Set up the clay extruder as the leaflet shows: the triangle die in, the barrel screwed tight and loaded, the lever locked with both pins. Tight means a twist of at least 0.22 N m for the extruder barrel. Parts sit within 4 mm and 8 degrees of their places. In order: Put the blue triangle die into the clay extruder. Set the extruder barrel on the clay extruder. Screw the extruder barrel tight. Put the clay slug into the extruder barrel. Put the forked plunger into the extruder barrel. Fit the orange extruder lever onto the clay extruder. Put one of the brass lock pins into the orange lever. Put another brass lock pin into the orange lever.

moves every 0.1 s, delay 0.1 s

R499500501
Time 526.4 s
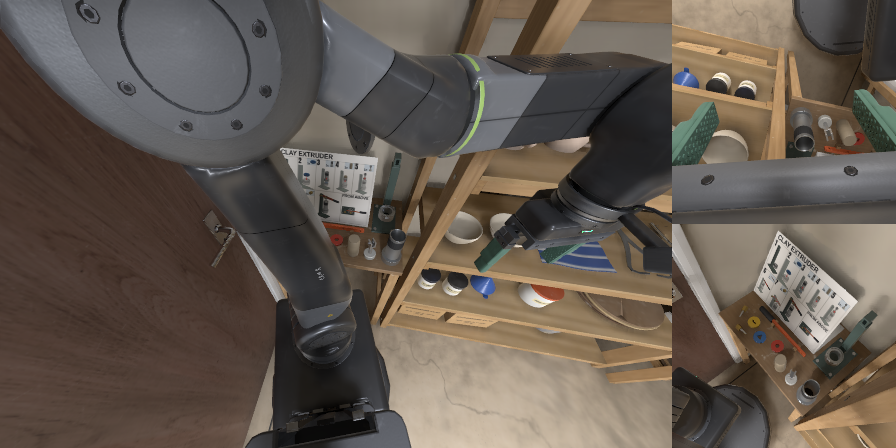C551 R575582293500600500401500487110e484505284

R493505506
R484514514500500500495
R475523521
R471528526500501500492
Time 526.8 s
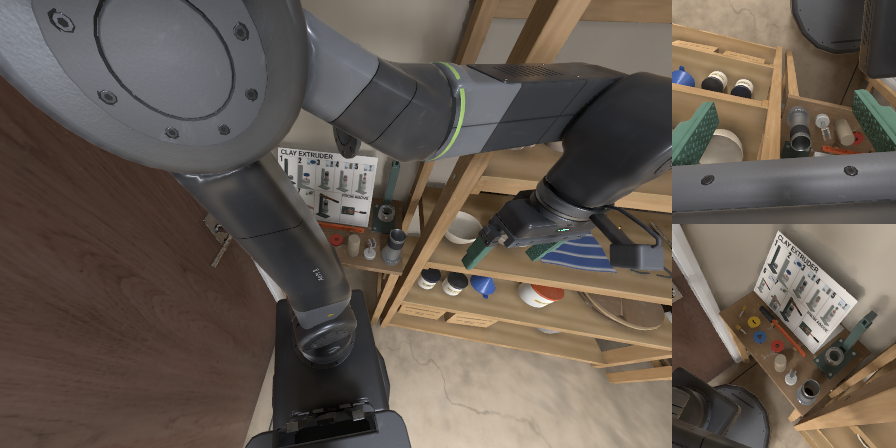C551 R570586297500600500401500487110e482505283

R469531528
R467532529500501500495
R466532530
R467531530501500500497
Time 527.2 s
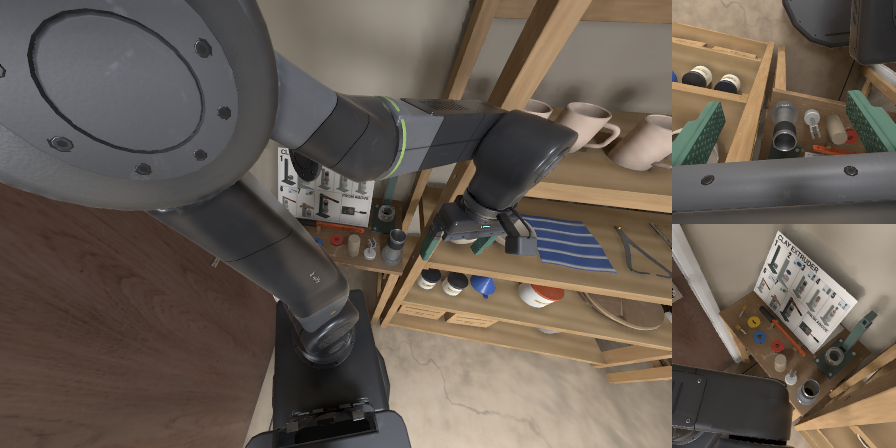C551 R559598308500600499401500489099e478506277

R469531529
R469531528501501500496
R469531528
R468531528
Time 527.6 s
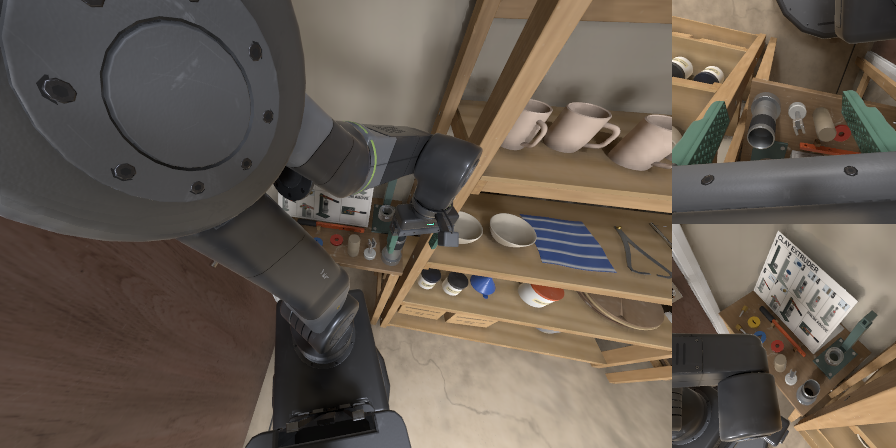C551 R544613322501600499401501489092e481506273

R468531529
R468532529501501501495
R467531529
R467530529501501501497
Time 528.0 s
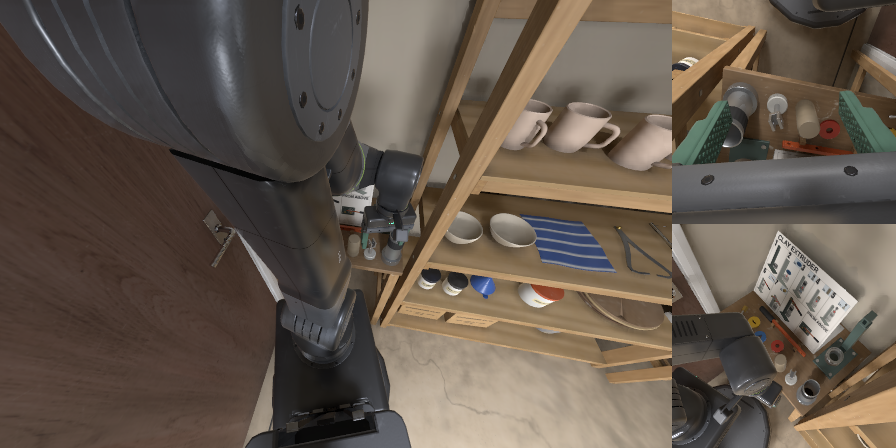C551 R532625332501600499400501490087e489505278

R468530528
R469531528500500500496
R468532528
R468532530501501501500
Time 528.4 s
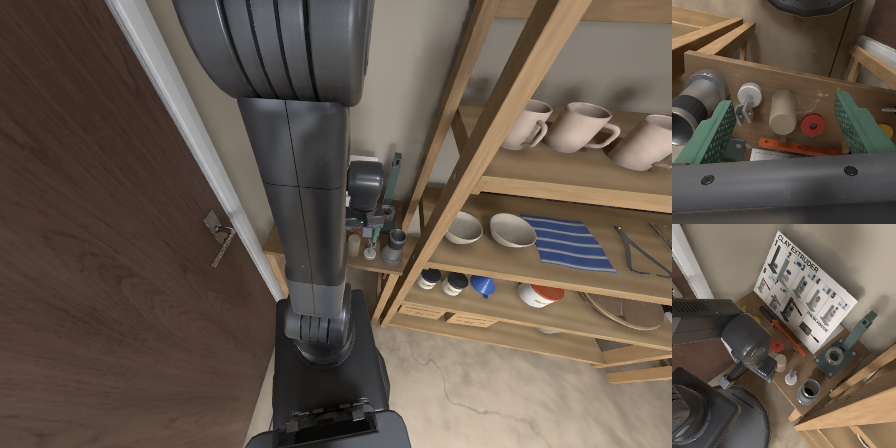C551 R517640346501600499400501491080e494505295

R468531530
R467531530501501501495
R467532530
R469532531501500500497
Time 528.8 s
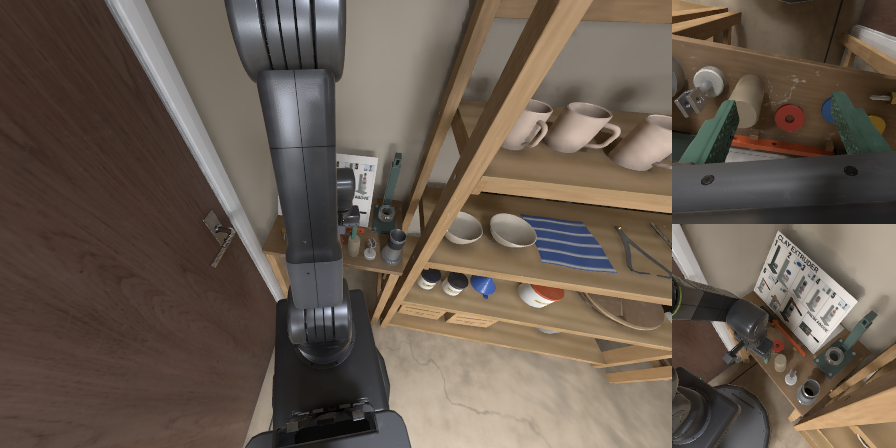C551 R503653358500600499400500492075e491510319

R469532531
R468532531500501501497
R470531529
R472528526
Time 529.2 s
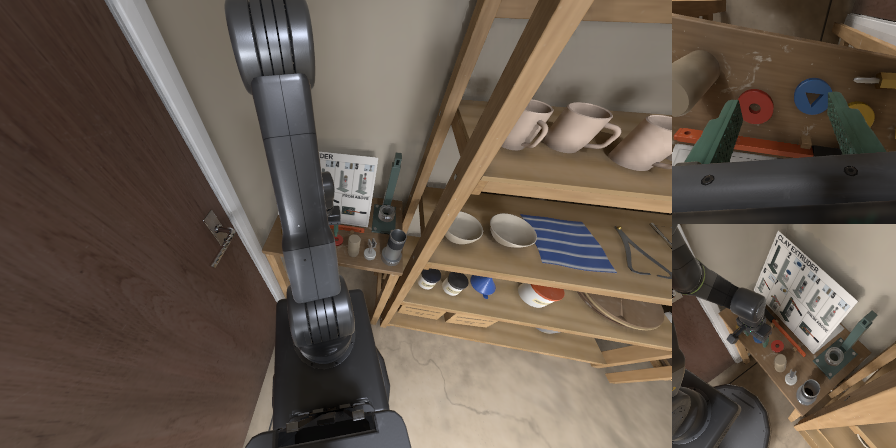C551 R490667371501600499400500493069e481520340

R477523520
R483518515
R491511509
R497504504501501500503
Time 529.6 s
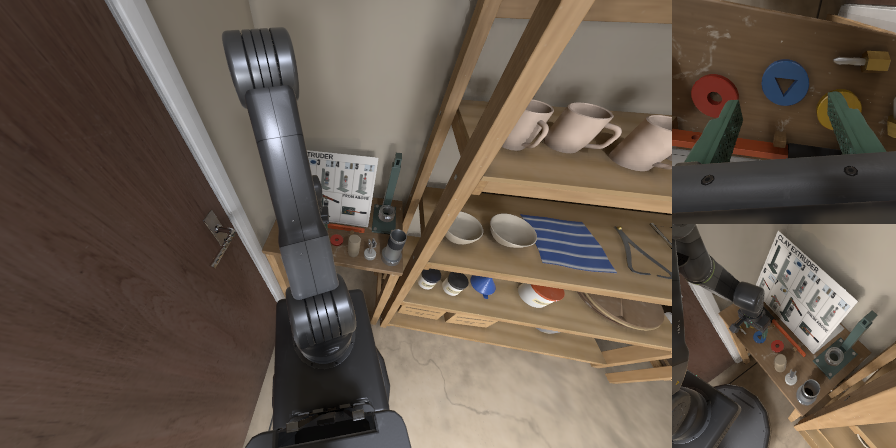C551 R481677380500600499400500493069e473530352

hold
hold
R500499499500500500496
hold
hold
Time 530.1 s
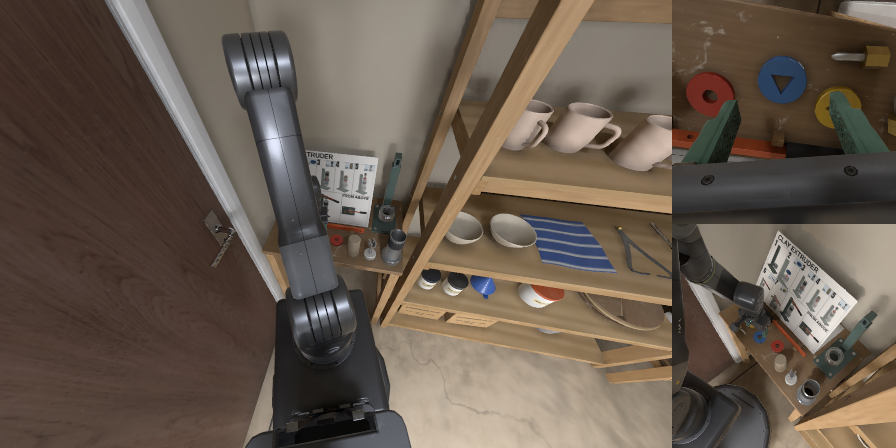C551 R481677380500600500400500494072e472531353

R501499499500499500506
hold
R501503499
R501514501
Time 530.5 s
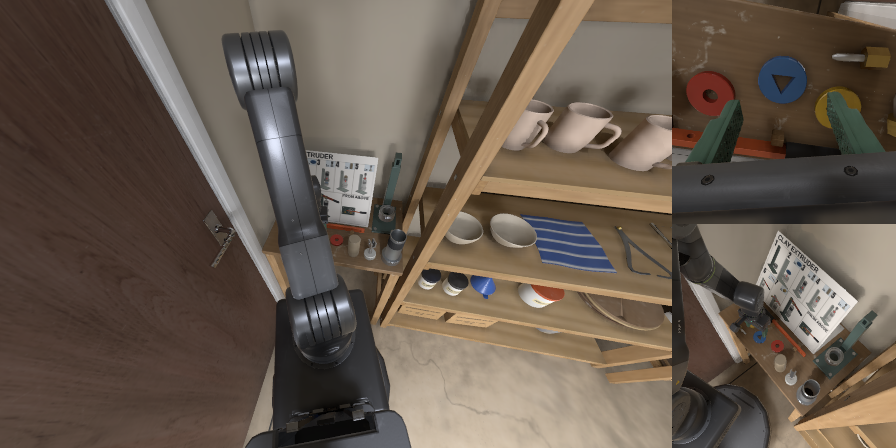C551 R481677380501600500400500493068e472531353

R502526502
R503533503501500501500
R502534502
R501528500
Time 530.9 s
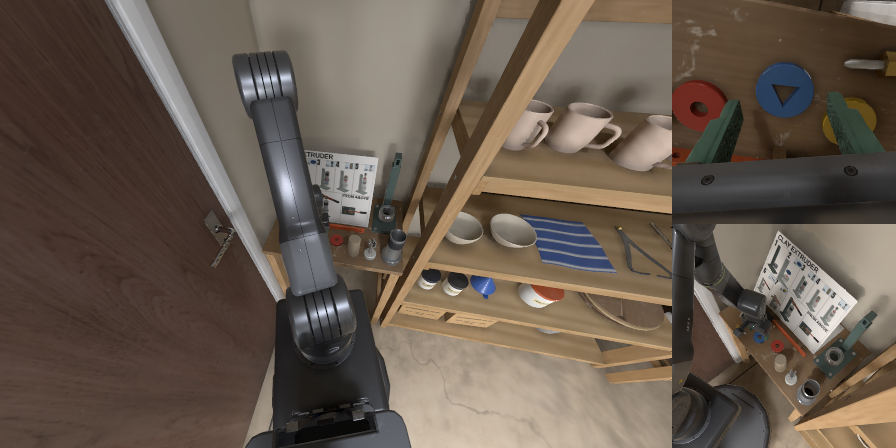C551 R482689381500600500400500493068e471539361

R501519499
R500509499
hold
hold
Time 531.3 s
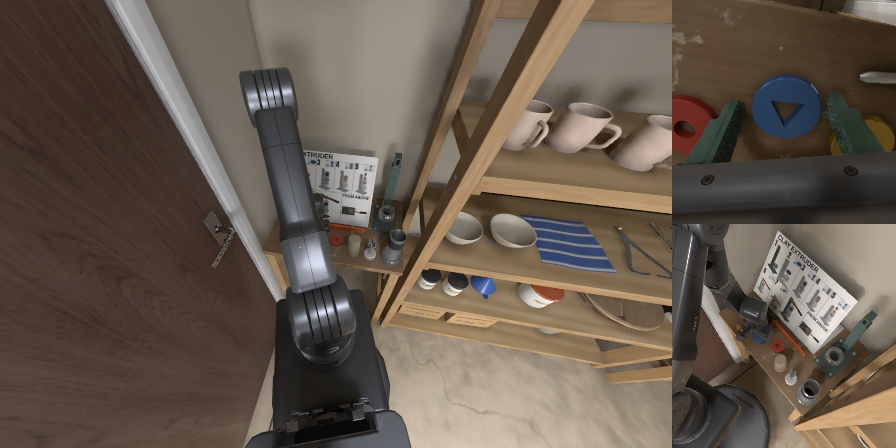C551 R482696381500600500400500493068e469547368

R501499500500500500460
R501500500500500500460
R500500499500500500460
R500499499
R500499499500500500460
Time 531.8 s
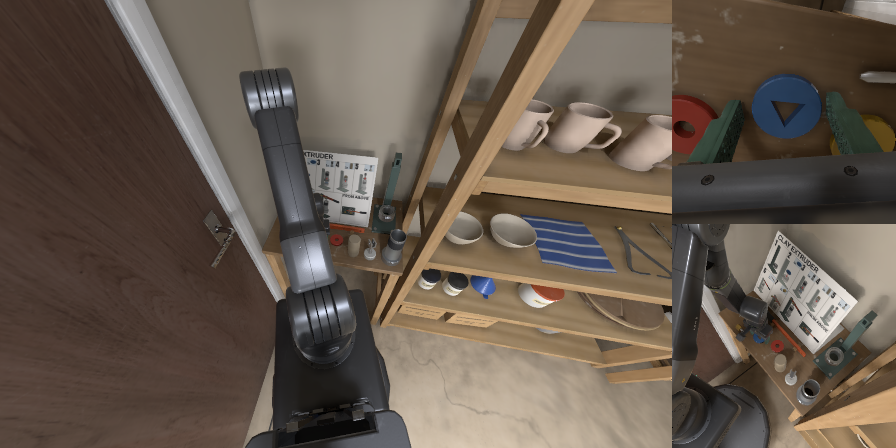C551 R482696381500600500400500493067e469547368

R500499500500500500490
R500500499500500500490
R500499499500500500490
hold
hold
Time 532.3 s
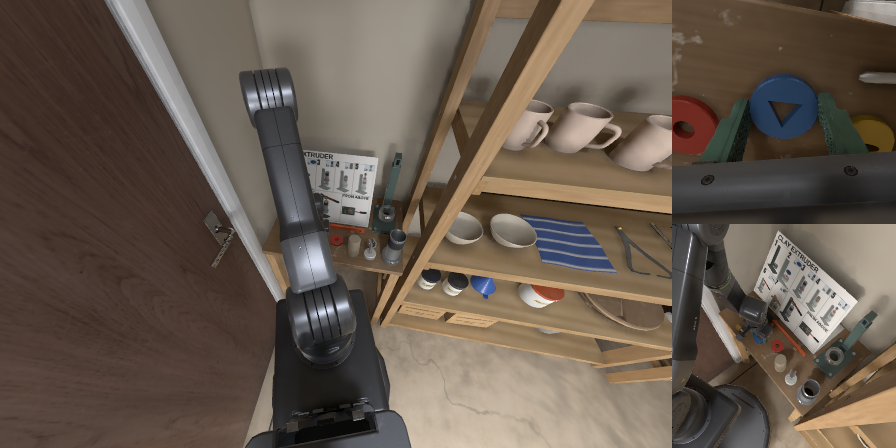C551 R482696381500600500400500493053e469547368

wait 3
R501500499
hold
R501499499
hold
hold
R501497500
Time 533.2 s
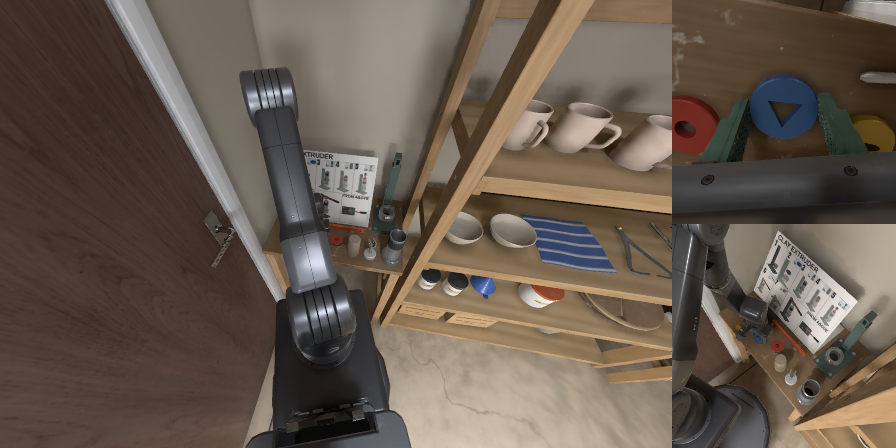C551 R482696381500600500400500493053e469547368

R505487502
R512477504500501500500
R526475508
R539480512500501500500
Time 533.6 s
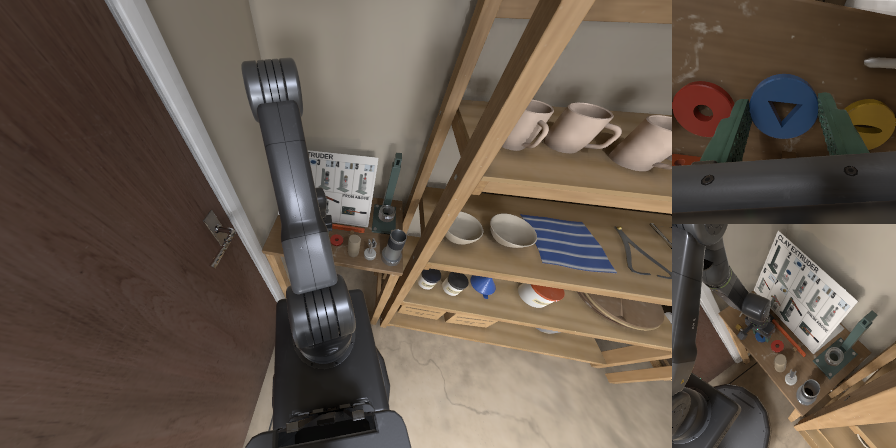C551 R486690383500600500400500494053e472542365

R545483515500501500500
R546482516500501499500
R545481515500501499500
R545481514500501499500
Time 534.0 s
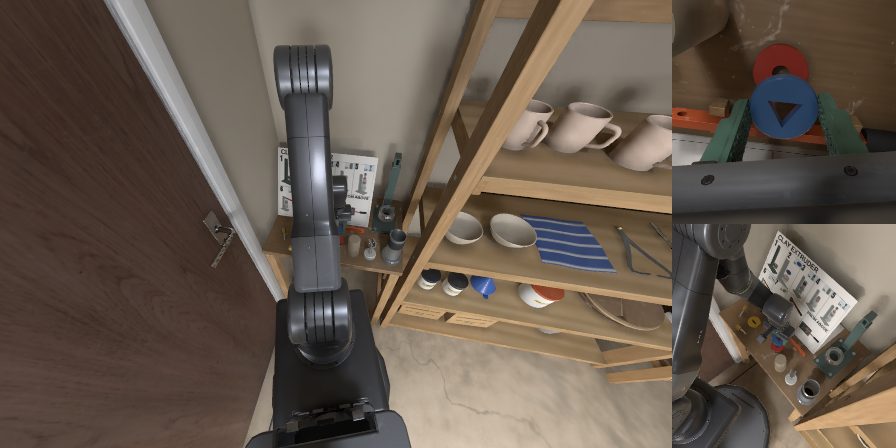C551 R502683388499600500400499495053e488537362

R545481514
R545480514501502500500
R544481514
R544483514500501499500
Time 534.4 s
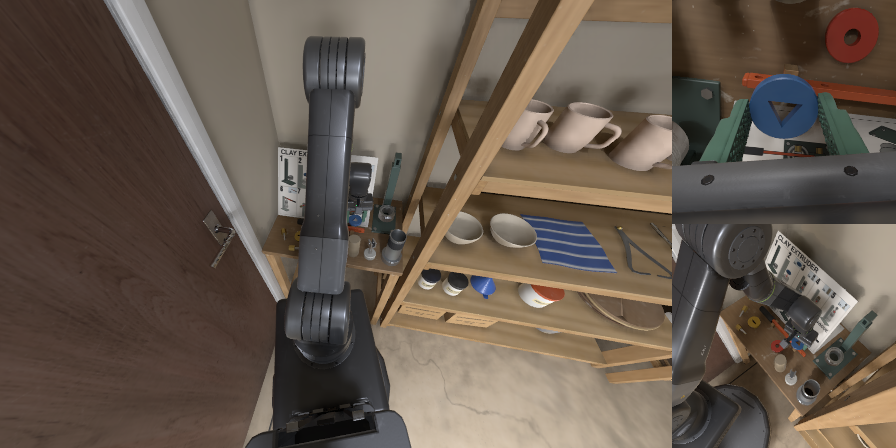C551 R522675395499600500400499497053e501533358

R545483515500501499500
R545484514
R543488513500501500500
R539492513
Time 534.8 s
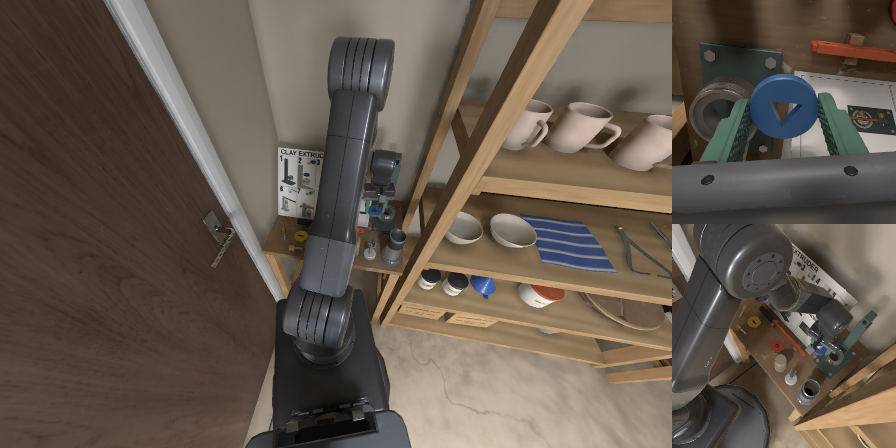C551 R544667401499600500400499499053e512533356

R531496510500501499500
R522498507500501499500
R511499503
hold
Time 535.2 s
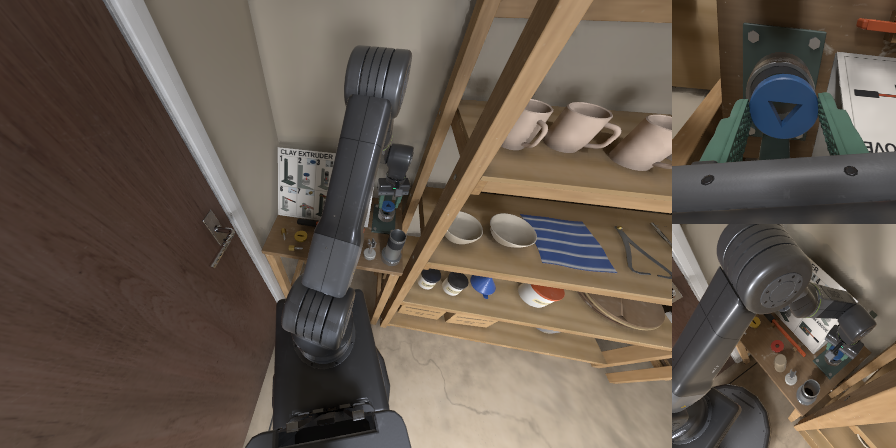C551 R556666406500600500400500500053e519536357

hold
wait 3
R498498499
hold
hold
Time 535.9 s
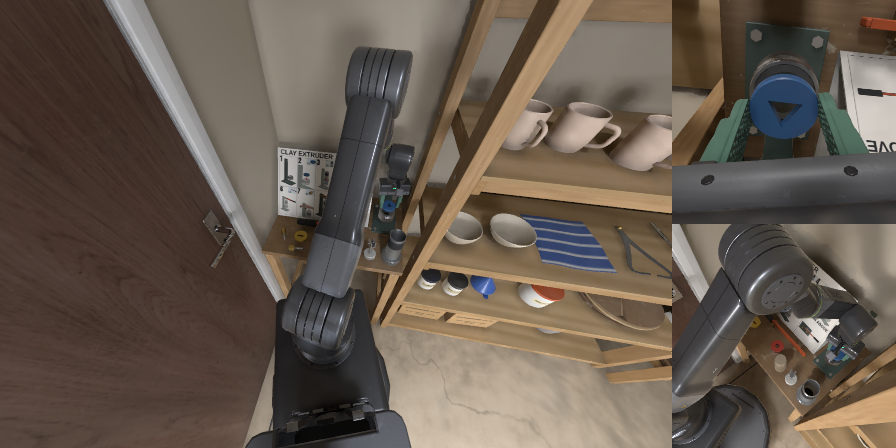C551 R556666406500600500400500500053e520537357

hold
R500506499500499500500
R500513499
R500514500500499500500
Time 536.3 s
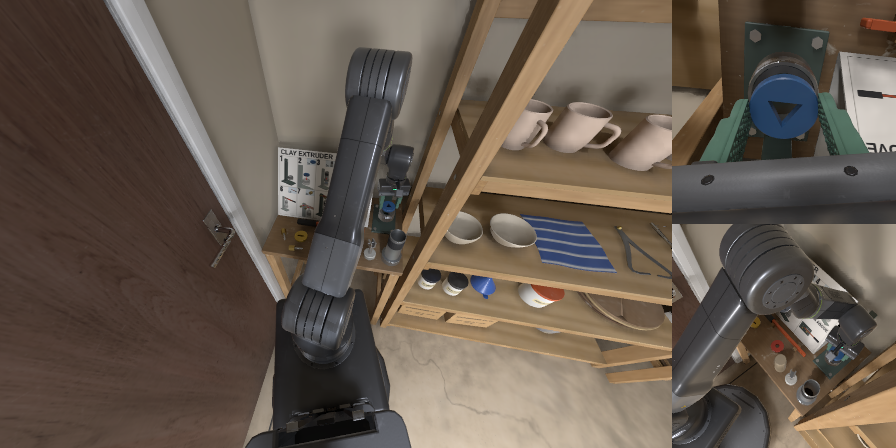C551 R556666406500600500400500499053e520537358

R499510500
R499508499501499500500
R500506499
R500503499
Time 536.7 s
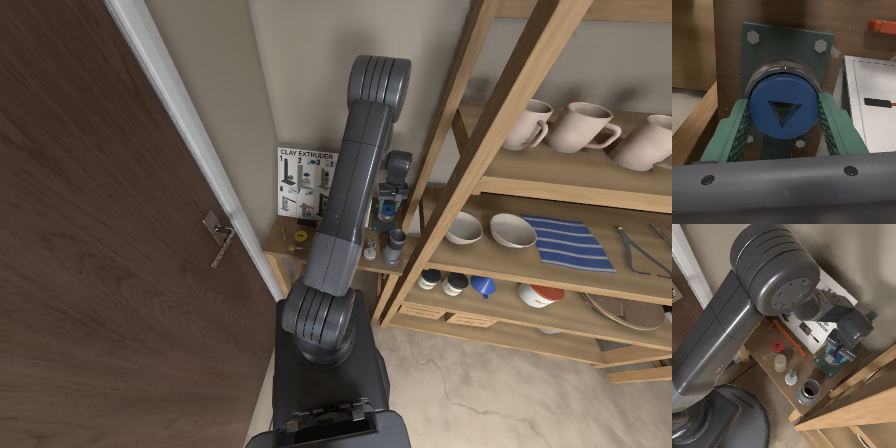C551 R556672406500600500400500498053e521540360

hold
hold
R499499499
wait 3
R500499499500500500515
hold
hold
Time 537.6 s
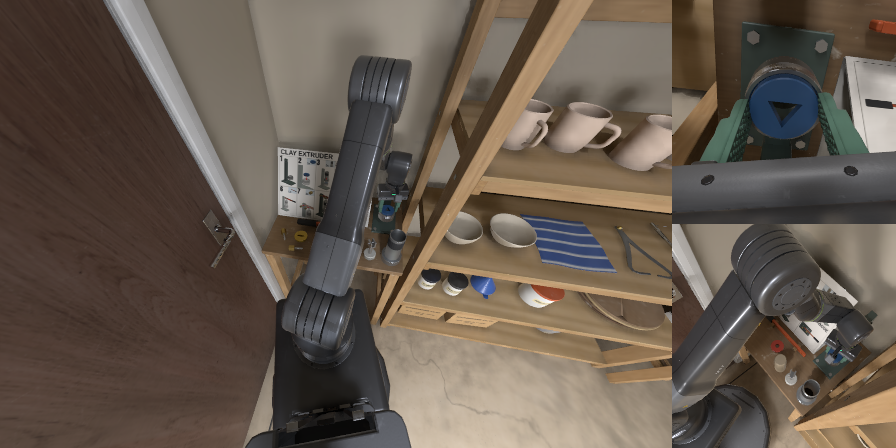C551 R556672406500600500400500498053e522541361

R499499499
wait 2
R498487493500501500500
R497475486500502500503
R496470473500503499500
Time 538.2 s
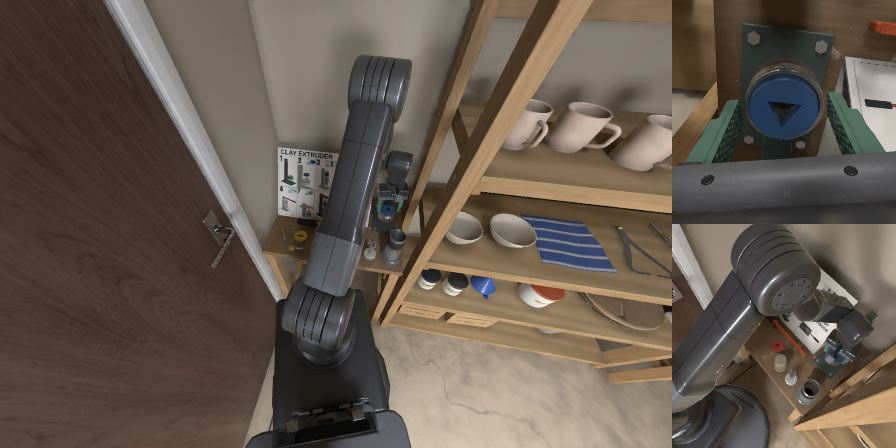C551 R556671405500600500400500498068e521539359

R496474463500505500504
R498478457500506500500
R500480454499507500500
R501480453499507500500
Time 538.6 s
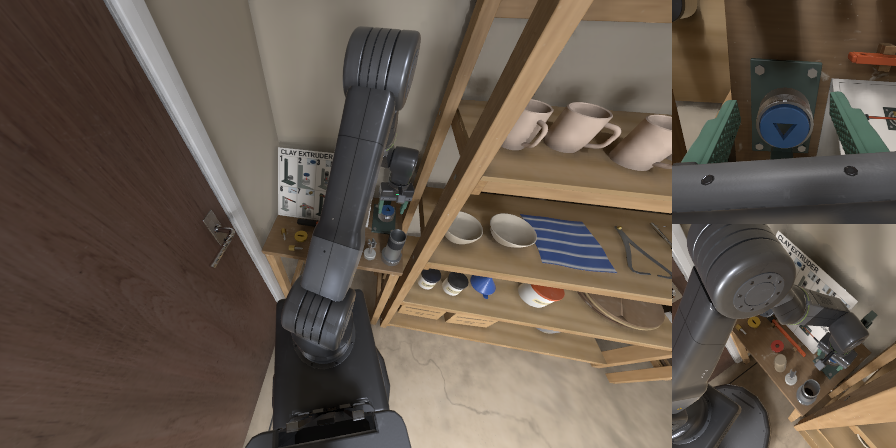C551 R555660391500600501400500505072e519528347

R502479454500506500503
R503481456500505500500
R503484461499505500500
R502487469499504500500
